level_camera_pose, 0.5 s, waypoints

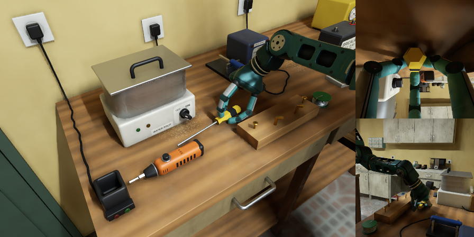R 108 452 534, -56 74 -38, 18 -34 -92, 24, tips 0 -22 152, 19 11 152, -14 8 150. Camera 474, -5 65 76, 100 7 0
R527613384444574462518466408024t500500500i500500500m500500500

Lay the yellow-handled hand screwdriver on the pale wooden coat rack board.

R527610384444574462518467408010t500507497i492494496m500499500
